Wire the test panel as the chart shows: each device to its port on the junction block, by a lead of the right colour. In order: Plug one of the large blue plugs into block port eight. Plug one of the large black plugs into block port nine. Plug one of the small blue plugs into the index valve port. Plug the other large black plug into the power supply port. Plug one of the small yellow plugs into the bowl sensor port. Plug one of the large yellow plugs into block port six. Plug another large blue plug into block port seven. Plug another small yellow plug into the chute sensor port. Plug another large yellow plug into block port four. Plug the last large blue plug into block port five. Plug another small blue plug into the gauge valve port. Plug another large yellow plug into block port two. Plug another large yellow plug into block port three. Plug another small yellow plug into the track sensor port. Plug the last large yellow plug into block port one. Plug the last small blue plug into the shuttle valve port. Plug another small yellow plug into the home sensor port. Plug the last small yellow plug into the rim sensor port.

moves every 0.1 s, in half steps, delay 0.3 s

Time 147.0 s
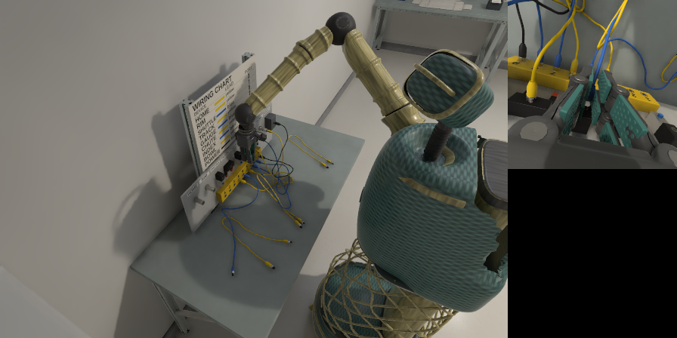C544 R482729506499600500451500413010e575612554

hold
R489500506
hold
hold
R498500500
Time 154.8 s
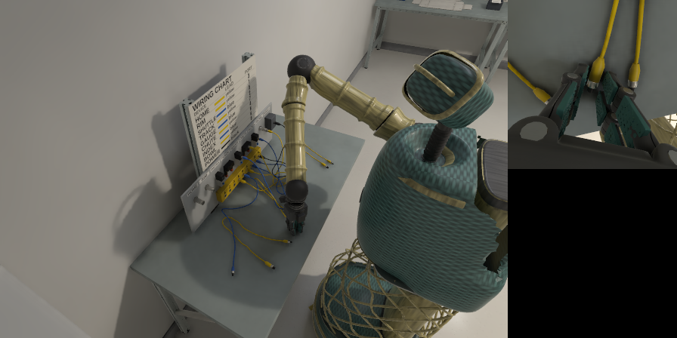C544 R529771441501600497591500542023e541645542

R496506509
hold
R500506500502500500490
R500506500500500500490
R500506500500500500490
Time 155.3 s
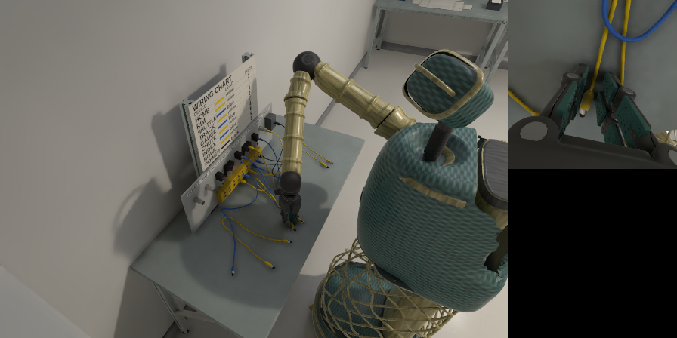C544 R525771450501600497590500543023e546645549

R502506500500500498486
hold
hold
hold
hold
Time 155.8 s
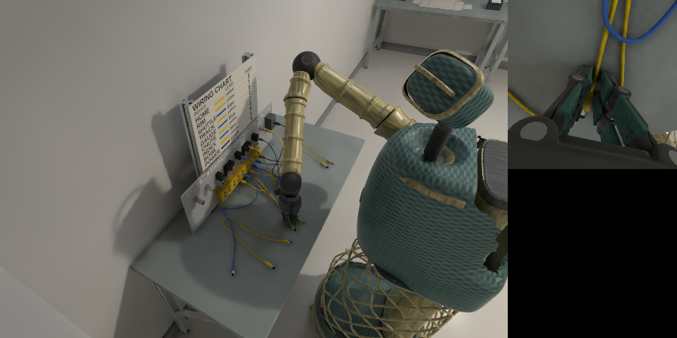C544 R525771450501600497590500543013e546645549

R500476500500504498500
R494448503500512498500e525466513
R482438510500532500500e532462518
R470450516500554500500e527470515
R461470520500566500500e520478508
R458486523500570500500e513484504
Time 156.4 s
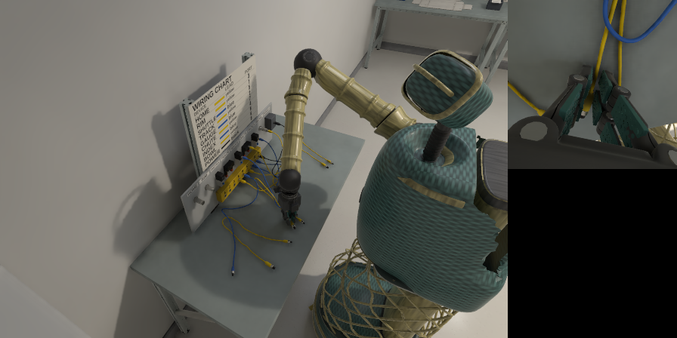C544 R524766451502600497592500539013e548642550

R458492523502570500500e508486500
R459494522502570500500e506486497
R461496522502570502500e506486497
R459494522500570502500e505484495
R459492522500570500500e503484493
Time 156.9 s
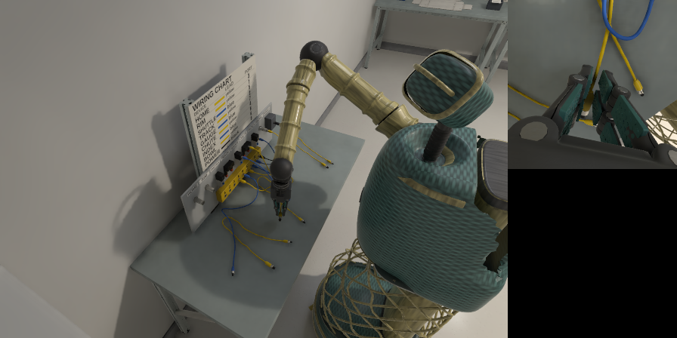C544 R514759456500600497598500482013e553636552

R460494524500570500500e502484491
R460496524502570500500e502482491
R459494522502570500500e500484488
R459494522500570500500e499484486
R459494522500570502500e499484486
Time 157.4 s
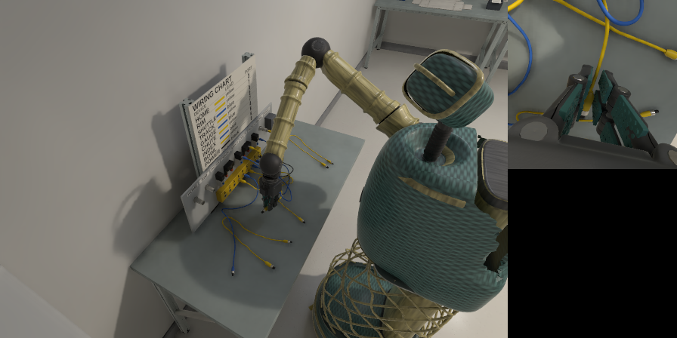C544 R504757462498600498566500425013e555632551

R459492522500570502500e497484484
R462494524502570500500e494484481
R460494524502570500500e494484479
R458496523500568500500
R452506528500556500500
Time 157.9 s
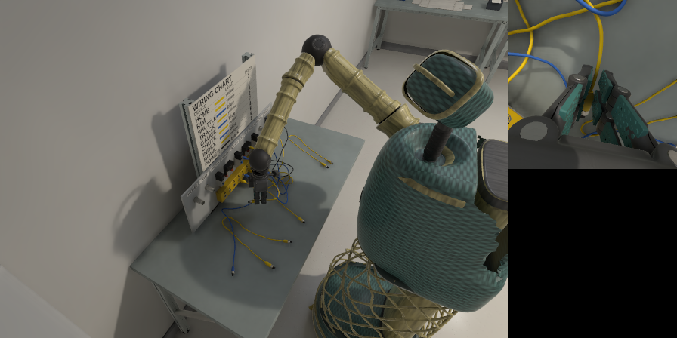C544 R493756469497600500507500400013e554628547

R445518531500542500500e482514491
R447518531500522500500e484524499
R458512524e488522502
R478504514500500502500
R493500503
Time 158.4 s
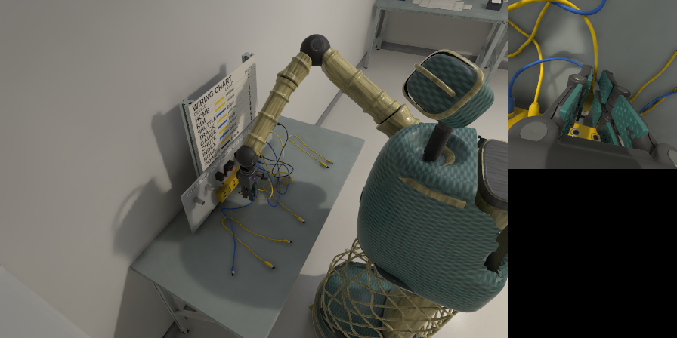C544 R480757476498600502453500412013e551627543

hold
hold
R493496495
R486494492500502500500
hold
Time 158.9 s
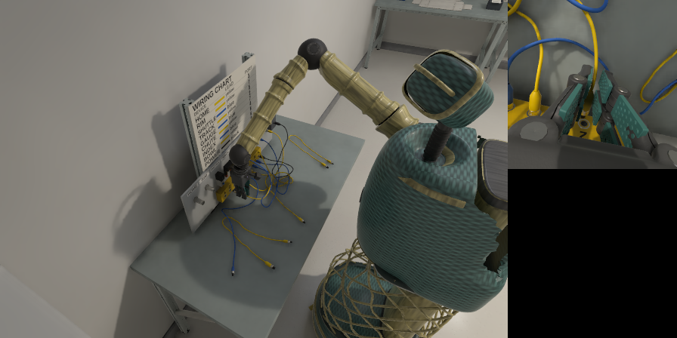C544 R474758479497600501450500413013e550630543

hold
hold
hold
R494498501
R491498504
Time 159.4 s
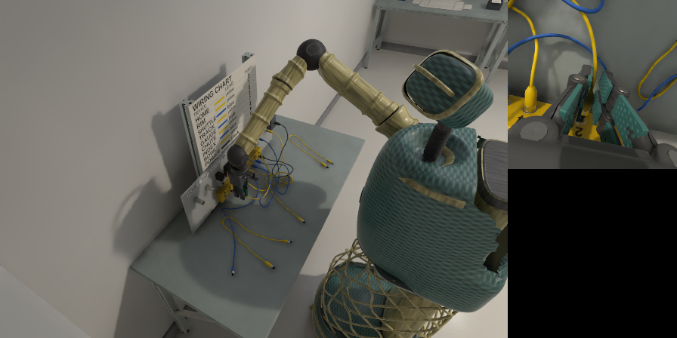C544 R472758478498600502450500414013e549630542

R491502504
R493506503
R494504503
R493498503
R489498504
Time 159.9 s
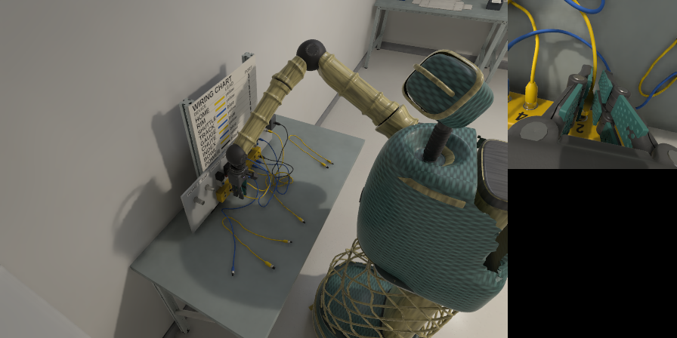C544 R471758479498600502450500414013e548631542

R487498507500500500500
R485498507
R485500507
R485500507e499506504
hold
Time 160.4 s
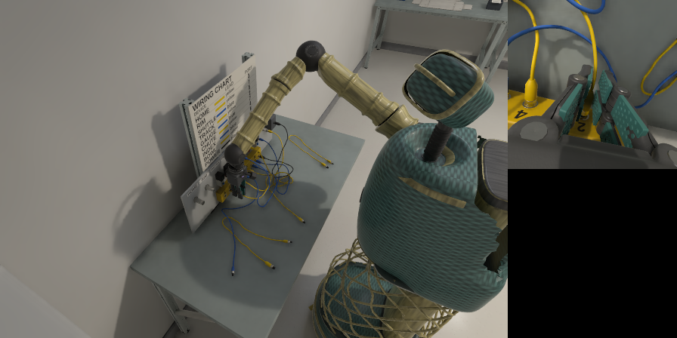C544 R470758480499600501449500414013e548632542

hold
hold
R498500500
R502498498
hold
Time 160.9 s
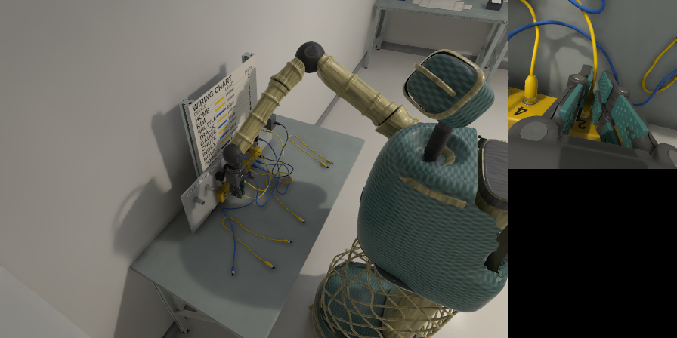C544 R469758480499600501449501414013e547633543

R502498498
hold
hold
R502498498500500500514
hold
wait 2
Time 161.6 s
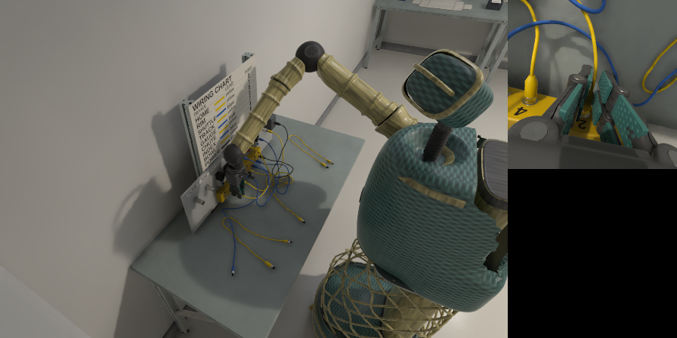C544 R469758480498600501449500414013e548633543

hold
R500498500
R507484497
R518460488
R533452471500488500500e523468502
R551464449500470500500e516476499
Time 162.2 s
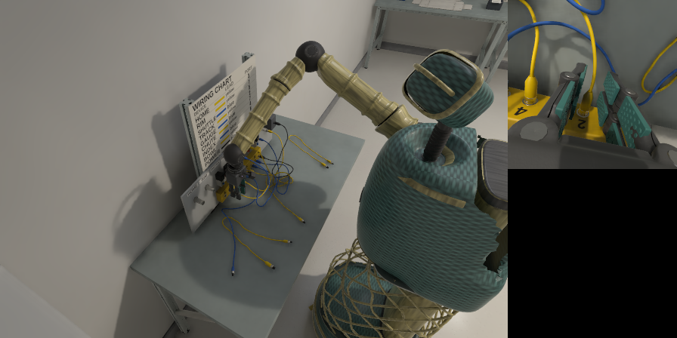C544 R469758480498600501449500414027e548632542

R551484435500452500503e503490495
R532496435500438500500e488508492
R518504437500430500500e480522492
R515508440500428498500e476526492
R515506442500430498500e476528490
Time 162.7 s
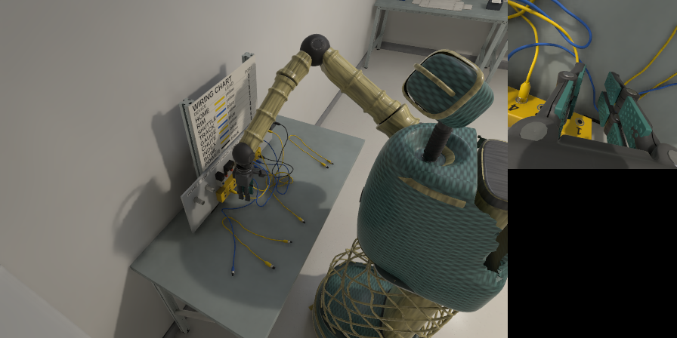C544 R479749469497600501473500404030e552626542

R513504440498430500500e478526490
R513506440498430500504e475528487
R515506440500428500500e475526485
R515506440500428500500e474526481
R515506440500430500500e474528481
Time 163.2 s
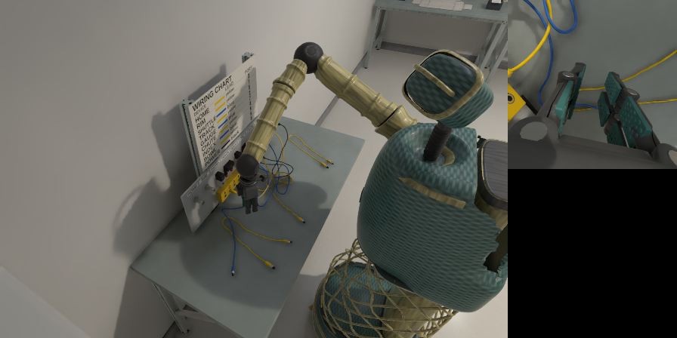C544 R483751453498600499538500408030e546632539

R513506442500430500500e473528479
R513506440498430500500e473528477
R513506440498430500504e473528475
R515506440500430500500e472526471
R515506442500428500503e474526468
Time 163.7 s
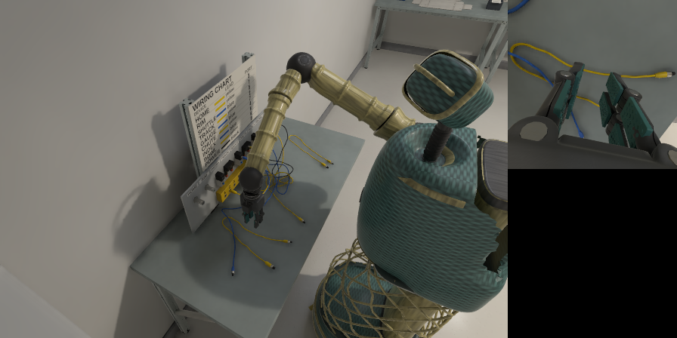C544 R487753437499600499587500451034e538639534

R515506442500428500500e473528467
R515506440500430500500e473528467
R513506440498430500500e475524464
R513506440498430500500e476524462
R513506442500430500500e476526462
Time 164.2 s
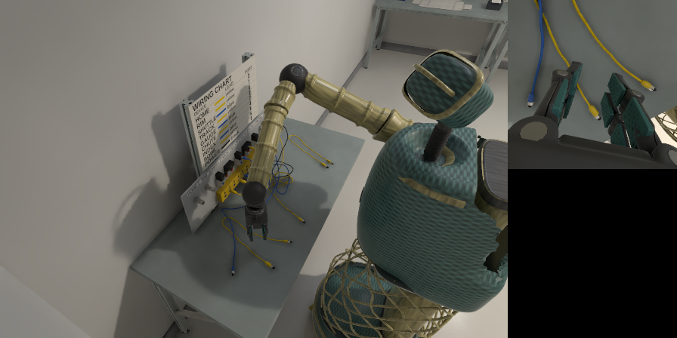C544 R491754421500600499599500516039e531646526

R514506446500436500503e479524463
R512504455500446500500e482522469
R506502470500464500500e488514480
R502500487498484500500e496504491
Re500500498
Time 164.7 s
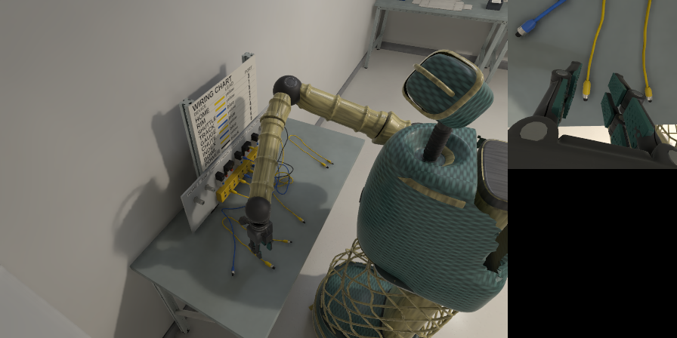C544 R495756406501600499571499571042e525653516

R502500500500500500500
hold
hold
hold
hold
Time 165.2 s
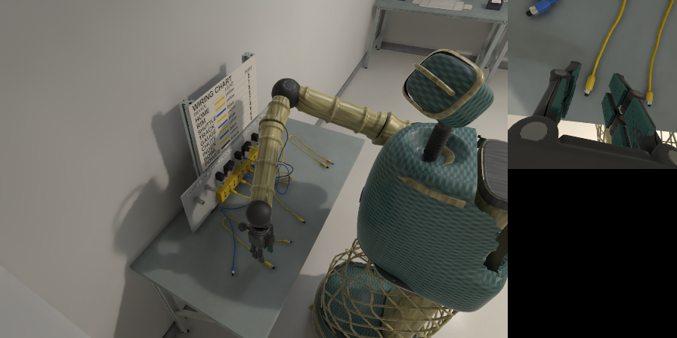C544 R495756403502600499562500579042e523654513

R501528504500500500485
R503554506500498500481e492532500
R503560504e489538498
R500548502e491530498
R500536502
R502530500
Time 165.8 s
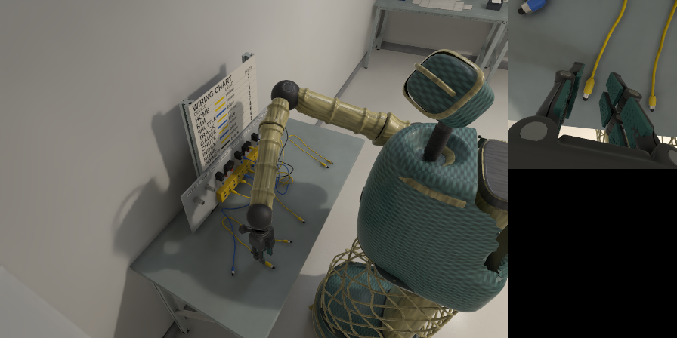C544 R496762404502600499562499579024e522657512

R500520500
R500516500
hold
R502508500500500500490
R500508500500500498490
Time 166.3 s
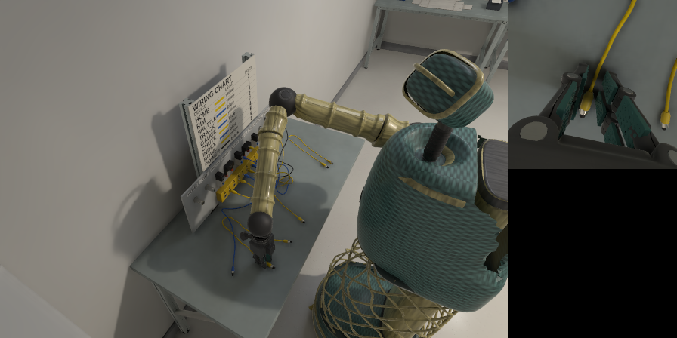C544 R496771404502600499561500579023e520663511

R500508500500500498490
R502506502500500498487
hold
hold
hold
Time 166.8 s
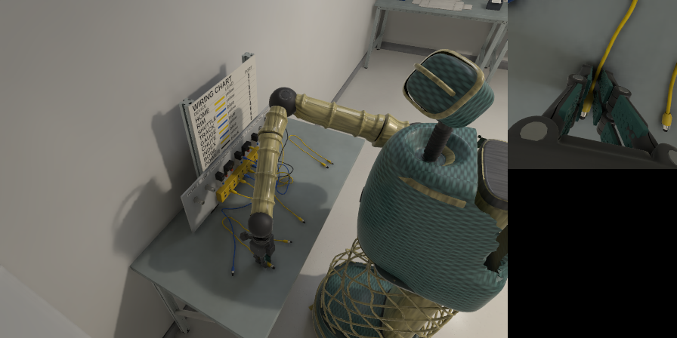C544 R496772404501600499561500579013e520663511

hold
R501474504500504498500e506490509
R498444513500512498500e514470520
R494436534500536500500e523456536
R494450554500560500500e530456547
R493470567500572500500e530464549
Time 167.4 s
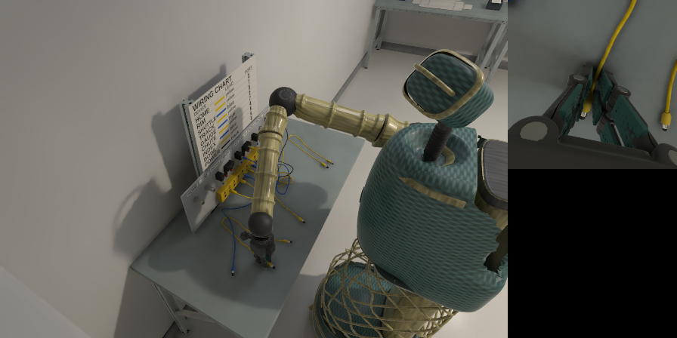C544 R496770404501600499562500578013e521662512

R491484569502574500500e530470549
R489490569502574498500e529472545
R491492569500574498500e531472545
R491492569500574500500e533472543
R491492569502574500500e532474541
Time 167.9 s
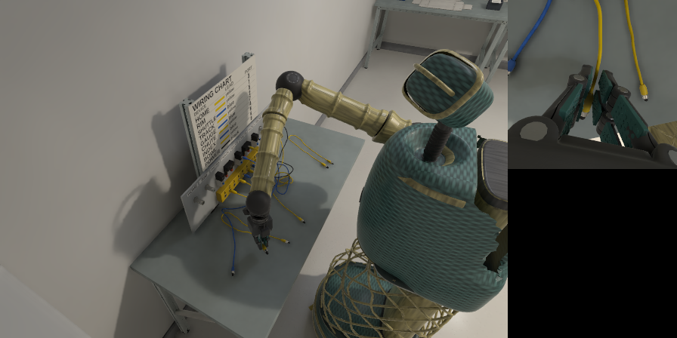C544 R494759418500600498593500537013e528651524

R489492569502574500500e532474539
R489490567502574500500e534472536
R493492569502574500500e533474532
R491492569500574500500e535472532
R489492569500576500500e535472532
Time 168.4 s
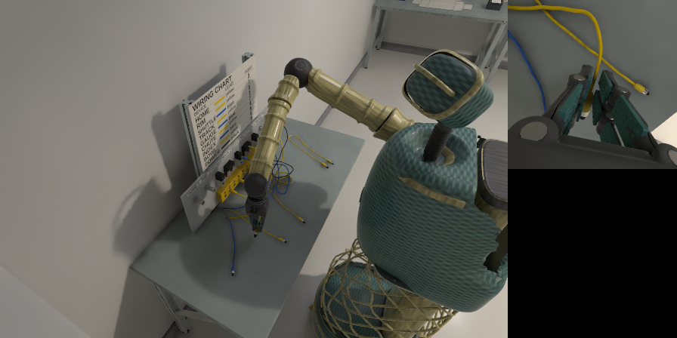C544 R491756437499600498595500469013e537644536

R491492569502576500500e534474528
R491490569502574500500e534474526
R491490567500574500500e533474524
R489490567500574500500e533474522
R491494569502574500500e530476519
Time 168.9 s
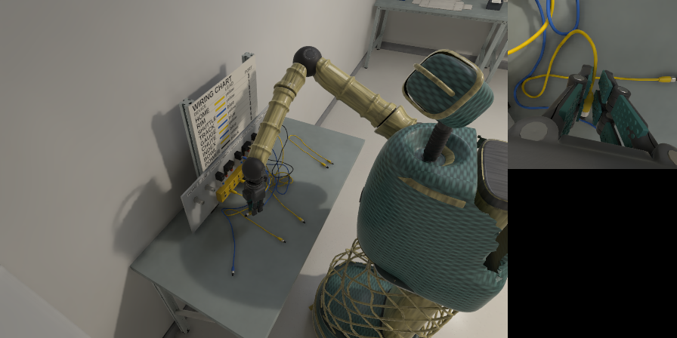C544 R488754456499600499552500415013e547637544

R491492569502574500500e530478517
R491496567502572500500e527480515
R486512562500564500500
R480528555500550500500
R473532540502528500500
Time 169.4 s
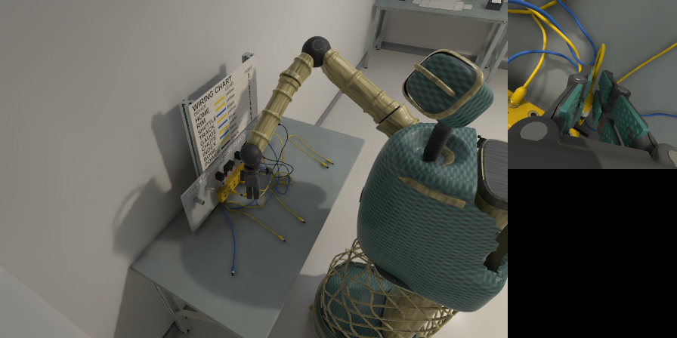C544 R486752474498600500485500401013e555631551

R468526525
R478514510e490518502
Re499510506
hold
hold
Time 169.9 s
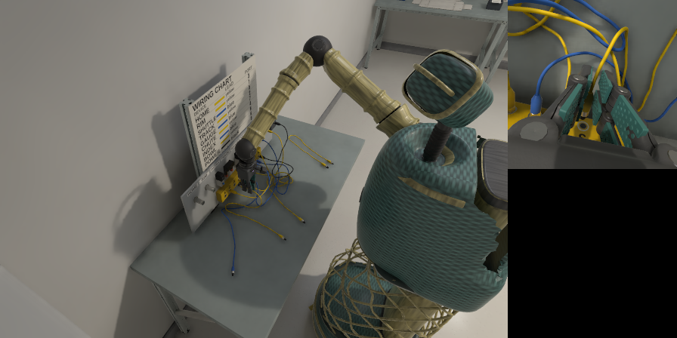C544 R480758487499600501450501413013e556632552

R493496497498502498500
R489494496
R491496496
hold
hold
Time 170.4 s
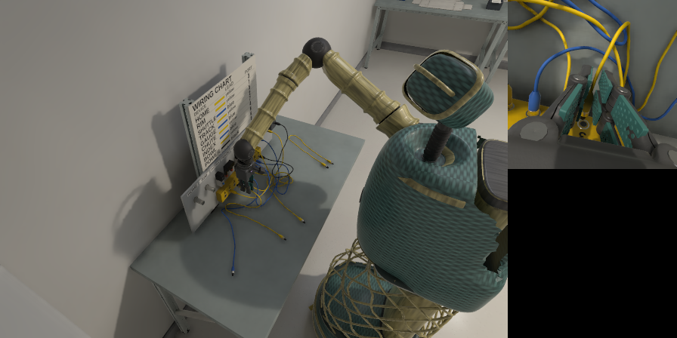C544 R478758487499600501450500413013e555633552

hold
R496498503
R495498505
R493502505
R493506505
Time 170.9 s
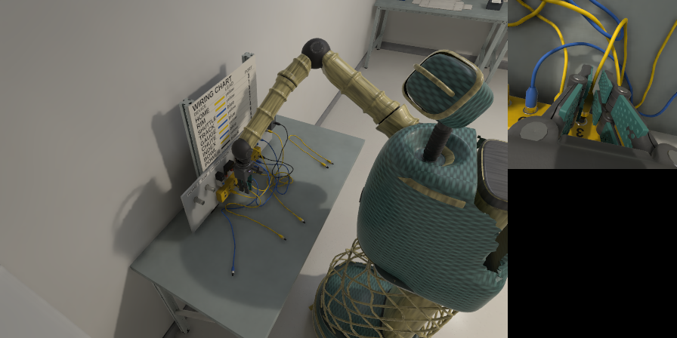C544 R477758487499600501450500414013e555634552

R493504503
R491500506
R489500506
R487500509
R485500509
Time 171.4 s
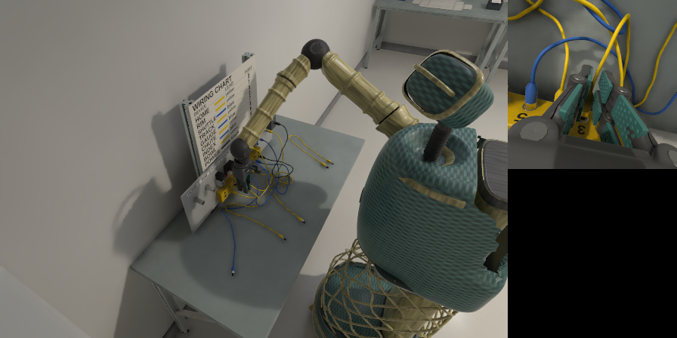C544 R475758488499600500450500414013e554635552

R485500509
R487500509
hold
hold
R498498502
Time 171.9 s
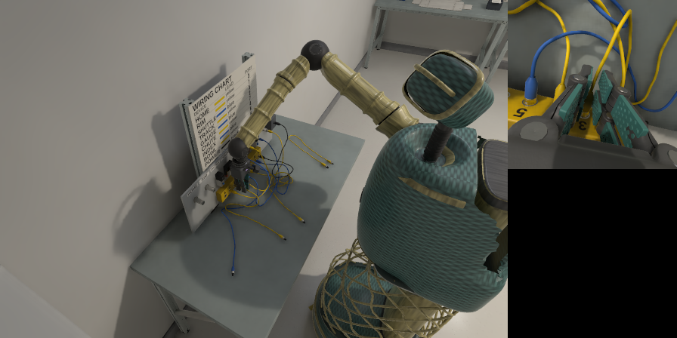C544 R474758489500600500450500413013e554636552

R502498500
R504498499
hold
hold
R500498500500500500500
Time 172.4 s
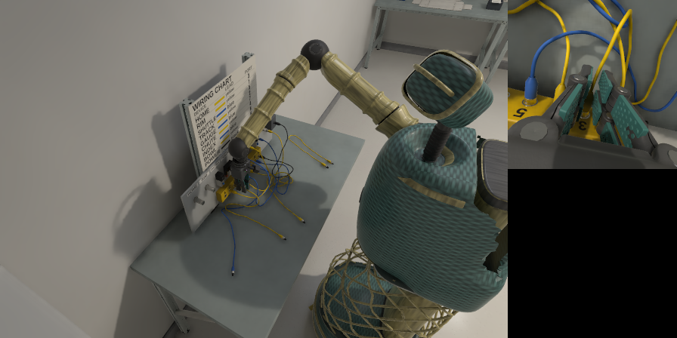C544 R474758489499600500450500413013e554635552

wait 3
R502498500500500500514
hold
R502498500502502500500
hold
hold
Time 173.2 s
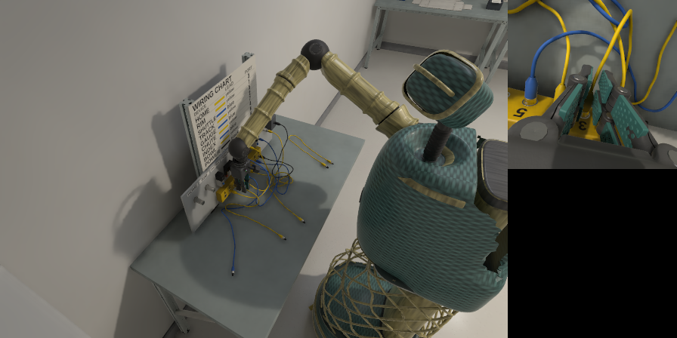C544 R474758489499600500450500413015e554635552

hold
R506488497
R516464489
R535450479500492500500e528468507
R561462466500472500500e531472512
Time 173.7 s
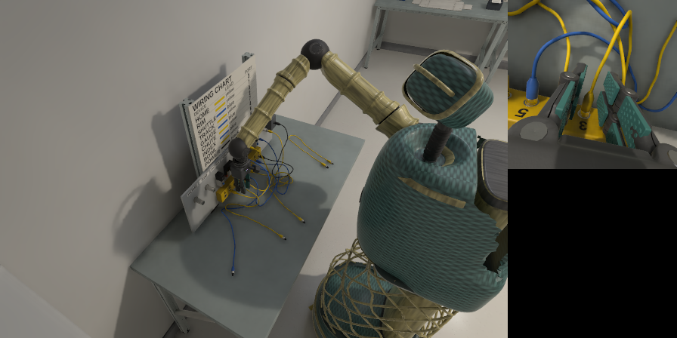C544 R474758489500600501449501414027e554634551

R572482460498452500503e525484515
R564496461500438500500e516500517
R551502468500430500500e510512518
R546508473500428498500e505516517
R546508475500428498503e505516515
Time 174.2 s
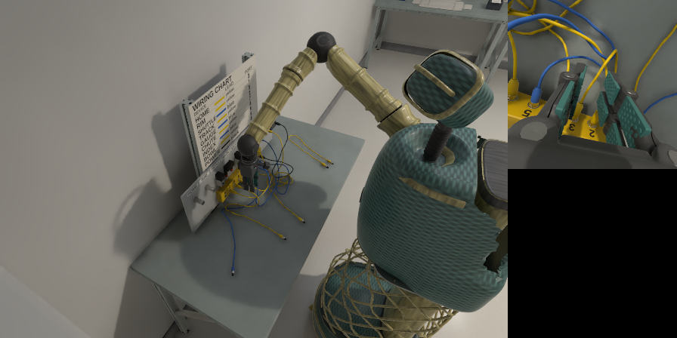C544 R486750482499600500467500406030e560628553

R546506475500428498500e503516516
R546506475500428498500e503516514
R544506473500426500500e500518512
R546508473500428500503
R546506473500428498500
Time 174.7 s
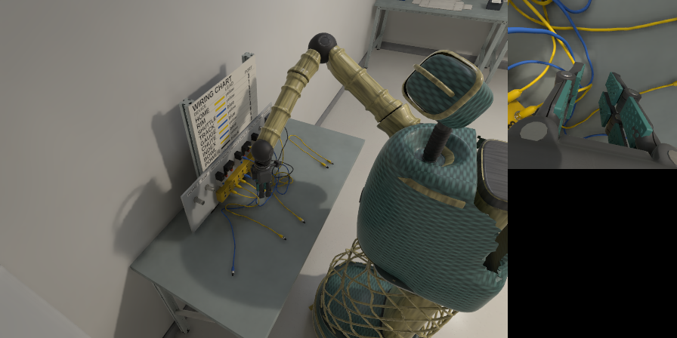C544 R499751475499600500532501405033e562631557

R546506473500428498500e497514507
R544506475500428500500e498518509
R546506477500428500503e497514507
R546504475498428500500e496512503
R546506473500428498500e491510498
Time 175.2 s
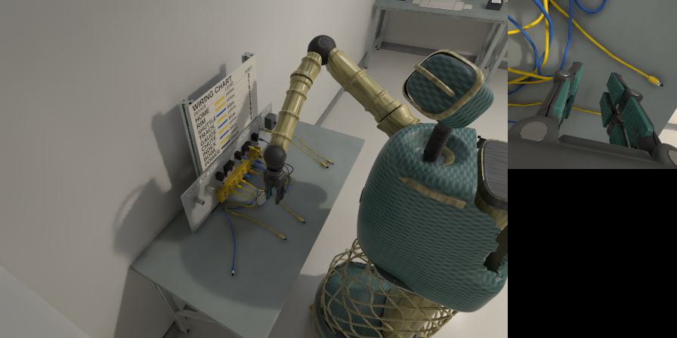C544 R511753468500600500585500447036e561634559

R544508473500428498500e489510496
R544508473500428500500e489510496
R544506473500428500500e489508496
R544504475500432500503e489506494
R537504481500442498500e491504494
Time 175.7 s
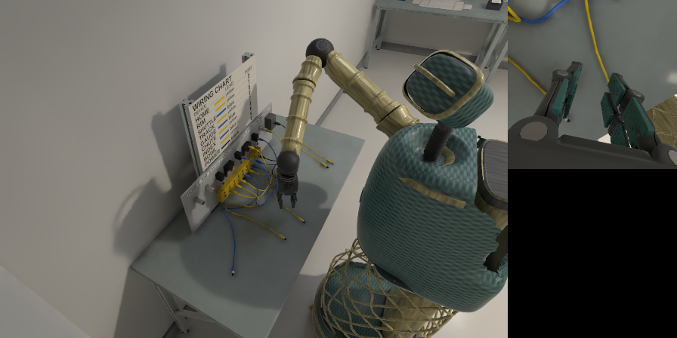C544 R523754461500600500599500512039e560637560

R526504485500458498500e493502497
R513502491500480500500
R504500497500494500500
hold
hold
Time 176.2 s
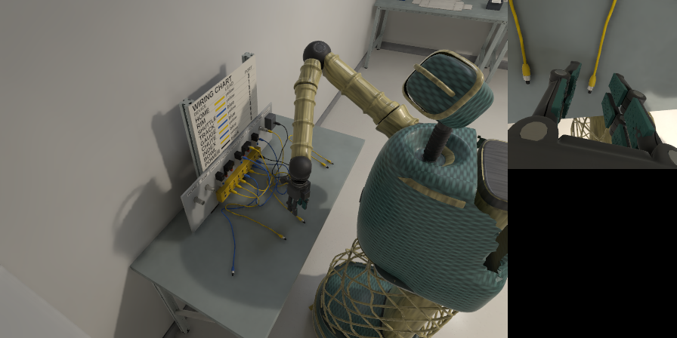C544 R533756455500600501578499563042e557639558

hold
hold
R500524502500500500485
R503550506500500500479e482532501
R503554506e480538502
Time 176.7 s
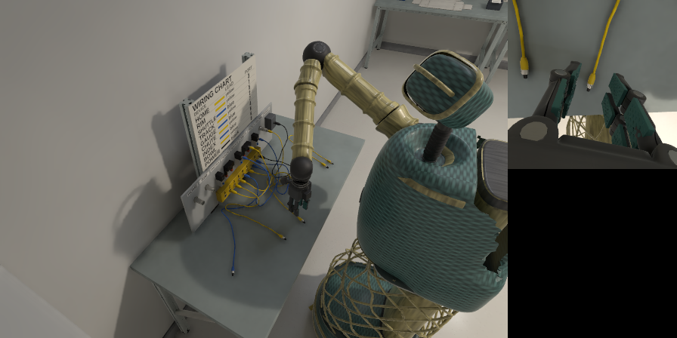C544 R534756455500600501576499565042e557639557

R501544504e484530499
R502532500
R502522498
R500516500
R500518502
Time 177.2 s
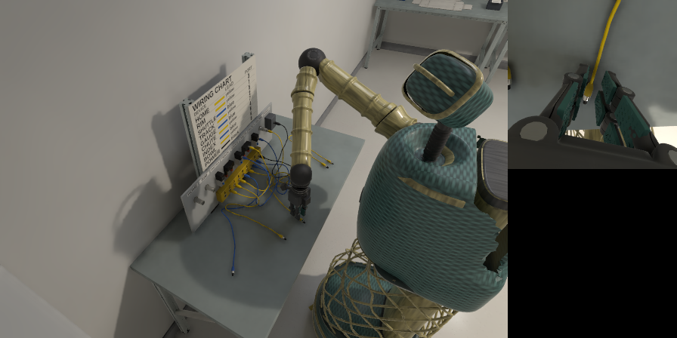C544 R534767456501600500576499565021e553646557

R500516500
R500514498
hold
R502506500500500500480
hold
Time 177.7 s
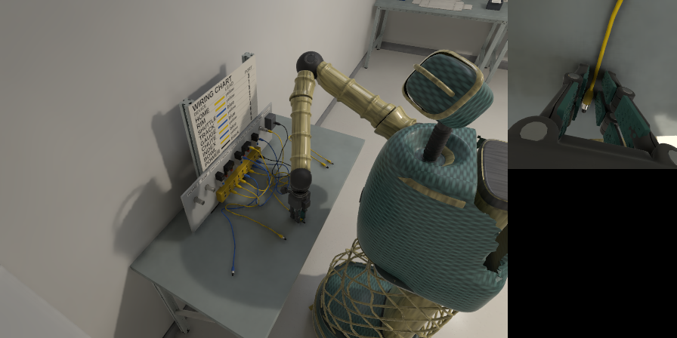C544 R534772456500600500576500565020e551649556

hold
hold
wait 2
R498474500500502500500e512490508
R494444503500510500500e527470513
R483430509500532500500e536458515
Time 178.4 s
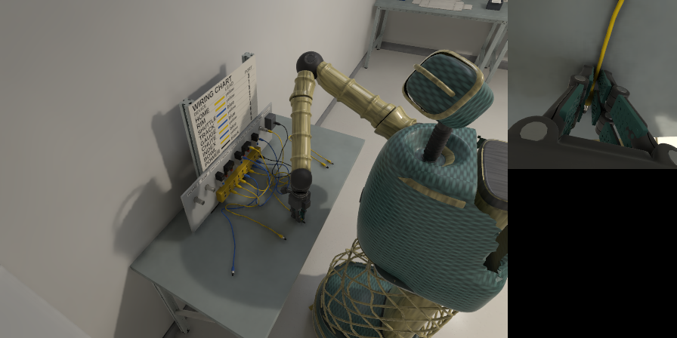C544 R534772456500600500576500565010e551649556

R470434516500552498500e538458515
R461448520500564498500e533466512
R459462522500570500500e527474511
R459470522502572500500e520476508
R459470522502572500500e517476503
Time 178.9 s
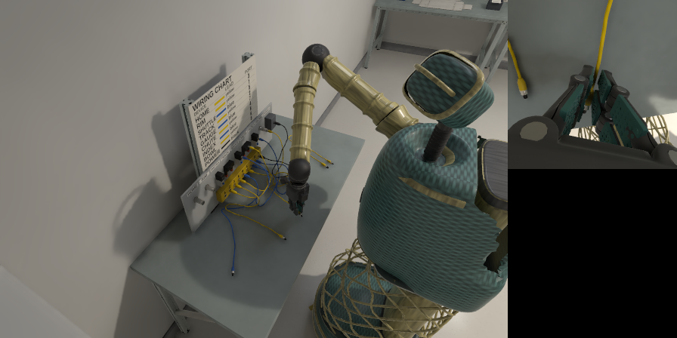C544 R531759458500600500588500547010e557641559

R459472522502570500500e517476503
R460472524502570500500e516476501
R462470524500570500500e516476499
R461470522500570502500e516474497
R459470522502570502500e513474493
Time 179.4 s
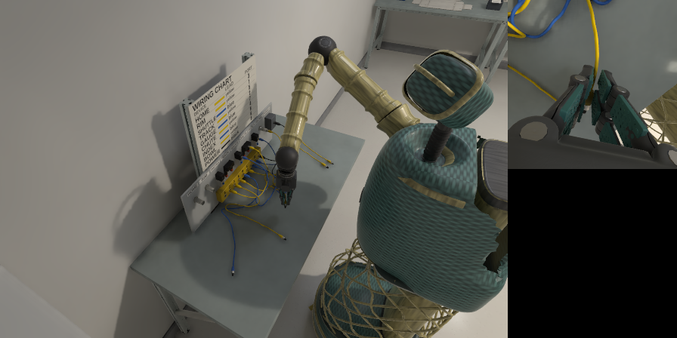C544 R520750464500600500599500483010e563635561

R459472522502572500500e511474492
R459472522500572500500e510472490
R459470522500570500500e510472488
R461470522500570500500e509472486
R461470522502572500500e507472484
